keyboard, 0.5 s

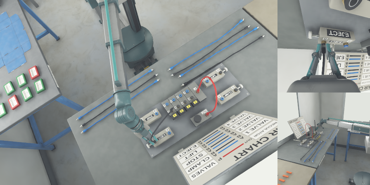R -115 993 80, 45 78 -43, 69 0 72, 12. Base. Camera 1066, -18 93 32, 98 19 0

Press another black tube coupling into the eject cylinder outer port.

> z15
